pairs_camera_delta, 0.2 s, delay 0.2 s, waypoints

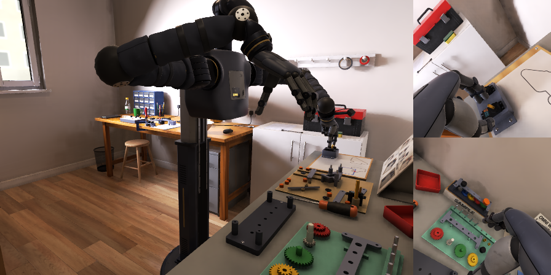R 173 -57 576, 0 97 23, 81 13 -57, 96, tips 15 -12 123, 21 106 124, 4 106 125, -13 107 122, -28 104 102. L 609 27 1255, 1 97 25, -64 20 -75, 32, tips 15 -23 125, 24 -70 125, 7 -70 126, -10 -40 60, -22 -39 55. Base. Camera 388, 0 -97 -22

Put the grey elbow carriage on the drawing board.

R: position x=+0 y=+0 z=+0 rotation rx=-0.1 ry=+0.0 rz=+0.0 thumb thumb_x=+0 thumb_y=+0 thumb_z=+0 | L: position x=-40 y=-11 z=-85 rotation rx=-0.4 ry=+20.4 rz=+5.0 grip=-1 thumb thumb_x=+0 thumb_y=+0 thumb_z=+0 index index_x=+0 index_y=+0 index_z=+0 middle middle_x=+0 middle_y=+0 middle_z=+0 ring ring_x=+0 ring_y=+0 ring_z=+3 little little_x=+1 little_y=+0 little_z=+3 | base forward=+0 left=+0 turn_left=+0.0
